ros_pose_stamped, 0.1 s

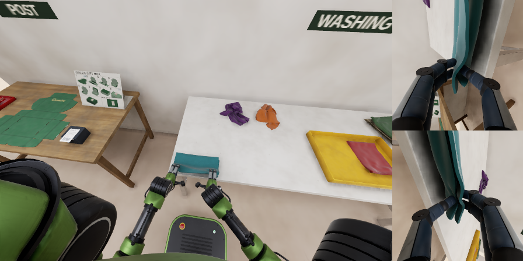R 408 -43 70, 87 -2 -49, 49 -1 87, 4, tips 0 -12 144, 12 10 146, -12 9 147. L 410 173 70, 87 -8 -49, -49 4 -87, 4, tips 0 11 146, 12 -10 148, -12 -10 148. Base. Head 8 52. Camera 105 11 861, 61 9 -79, 14 -99 0
right_pose: {position: {x: 0.4082, y: -0.0428, z: 0.0699}, orientation: {x: 0.616, y: 0.604, z: 0.354, w: 0.360}}
right_gripper: {position: 0.0038}
right_thumb: {thumb_x: 0.0000, thumb_y: -0.0117, thumb_z: 0.1437}
right_index: {index_x: 0.0115, index_y: 0.0096, index_z: 0.1460}
right_middle: {middle_x: -0.0115, middle_y: 0.0088, middle_z: 0.1469}
left_pose: {position: {x: 0.4104, y: 0.1732, z: 0.0695}, orientation: {x: -0.584, y: 0.636, z: -0.372, w: 0.340}}
left_gripper: {position: 0.0037}
left_thumb: {thumb_x: 0.0000, thumb_y: 0.0109, thumb_z: 0.1463}
left_index: {index_x: 0.0115, index_y: -0.0101, index_z: 0.1480}
left_middle: {middle_x: -0.0115, middle_y: -0.0096, middle_z: 0.1477}
base: {forward: 0.0000, left: 0.0000, turn_left: 0.000}
head: {pan: 0.140, tilt: 0.907}

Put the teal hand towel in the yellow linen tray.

right_pose: {position: {x: 0.4230, y: -0.0437, z: 0.0865}, orientation: {x: 0.616, y: 0.603, z: 0.354, w: 0.362}}
right_gripper: {position: 0.0006}
right_thumb: {thumb_x: 0.0000, thumb_y: -0.0027, thumb_z: 0.1401}
right_index: {index_x: 0.0115, index_y: 0.0004, index_z: 0.1420}
right_middle: {middle_x: -0.0115, middle_y: -0.0020, middle_z: 0.1417}
left_pose: {position: {x: 0.4250, y: 0.1733, z: 0.0862}, orientation: {x: -0.584, y: 0.636, z: -0.372, w: 0.341}}
left_gripper: {position: 0.0000}
left_thumb: {thumb_x: 0.0000, thumb_y: -0.0052, thumb_z: 0.1395}
left_index: {index_x: 0.0115, index_y: 0.0031, index_z: 0.1424}
left_middle: {middle_x: -0.0115, middle_y: 0.0027, middle_z: 0.1425}
base: {forward: -0.0001, left: 0.0000, turn_left: 0.000}
